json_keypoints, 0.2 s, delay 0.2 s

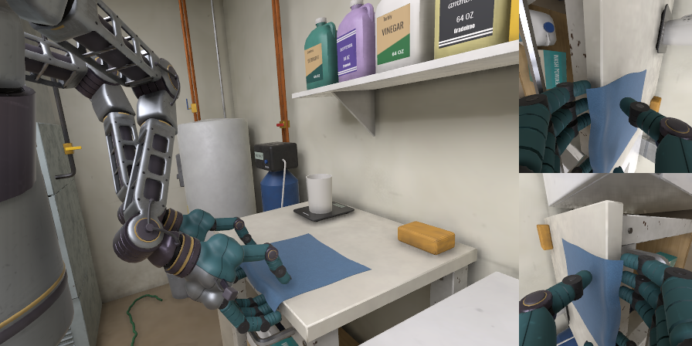R 409 -417 8, 55 -56 -62, -44 44 -79, 52, tips 0 -41 232, 37 40 234, 0 40 234, -37 37 235. L 566 -265 11, 56 -57 -61, 43 -43 80, 55, tips 0 43 232, 37 -40 235, 0 -40 235, -37 -40 235. Camera -174 -634 424, 92 35 -18, 34 -94 -9
{"right": {"points": [343.0, -349.8, 81.9, 424.8, -433.1, 36.3, 393.2, -401.4, -20.7], "thumb": [0.0, -41.1, 231.7], "index": [36.8, 40.3, 234.1], "middle": [0.0, 39.6, 234.3], "ring": [-36.8, 37.3, 234.6]}, "left": {"points": [498.9, -196.6, 83.8, 581.7, -280.7, 40.6, 549.5, -248.9, -18.7], "thumb": [0.0, 43.1, 231.7], "index": [36.8, -39.7, 234.5], "middle": [0.0, -39.8, 234.5], "ring": [-36.8, -39.8, 234.5]}}

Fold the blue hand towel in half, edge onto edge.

{"right": {"points": [339.9, -346.3, 90.7, 418.9, -426.8, 40.1, 393.1, -400.8, -6.6], "thumb": [0.0, -34.6, 231.7], "index": [36.9, 33.4, 234.1], "middle": [0.0, 33.1, 234.2], "ring": [-36.9, 29.8, 234.7]}, "left": {"points": [496.0, -193.9, 92.7, 576.1, -275.2, 44.5, 549.6, -249.0, -4.4], "thumb": [0.0, 36.4, 231.6], "index": [36.9, -32.2, 234.4], "middle": [0.0, -32.3, 234.4], "ring": [-36.9, -32.4, 234.4]}}
